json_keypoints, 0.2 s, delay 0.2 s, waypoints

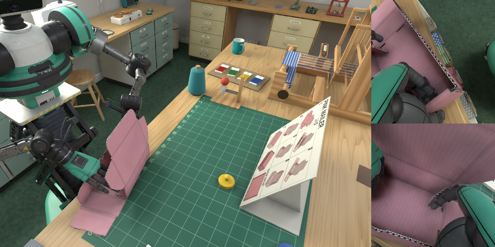R 431 -112 933, -5 25 -97, 98 20 0, 96, tips 27 -30 115, 21 91 126, 10 120 122, -18 146 96, -35 118 92. L 404 58 896, -9 30 -95, -21 93 32, 5, tips 15 -31 125, 20 -51 123, 6 -51 122, -11 -47 115, -27 -68 109. Base. Camera 949 -414 1615, -39 66 -64, 85 53 3
{"right": {"points": [437.1, -141.7, 1048.9, 373.8, -122.9, 933.1, 487.5, -100.2, 932.7], "thumb": [27.4, -29.8, 114.6], "index": [21.0, 91.0, 125.9], "middle": [10.5, 120.3, 122.1], "ring": [-17.7, 146.1, 96.5], "little": [-34.5, 117.9, 91.7]}, "left": {"points": [414.9, 22.2, 1009.7, 400.9, 70.3, 899.9, 406.2, 46.7, 891.9], "thumb": [15.4, -30.7, 124.6], "index": [19.5, -51.1, 123.2], "middle": [5.6, -51.3, 121.7], "ring": [-11.3, -47.4, 114.5], "little": [-27.3, -67.6, 109.2]}, "base": [0.0, 0.0, 0.000]}

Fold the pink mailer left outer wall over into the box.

{"right": {"points": [418.6, -160.2, 1073.0, 356.5, -141.2, 956.6, 470.3, -118.4, 957.4], "thumb": [27.6, -30.9, 113.9], "index": [21.0, 90.8, 125.9], "middle": [11.9, 120.7, 122.1], "ring": [-17.6, 146.4, 96.4], "little": [-34.5, 118.4, 91.8]}, "left": {"points": [414.5, 23.0, 1002.3, 400.8, 70.2, 892.3, 405.0, 51.8, 885.7], "thumb": [16.4, -45.2, 121.1], "index": [20.4, -42.1, 119.2], "middle": [5.4, -48.3, 120.5], "ring": [-11.0, -44.8, 113.4], "little": [-27.5, -68.0, 109.4]}, "base": [-0.2, -0.2, -0.001]}
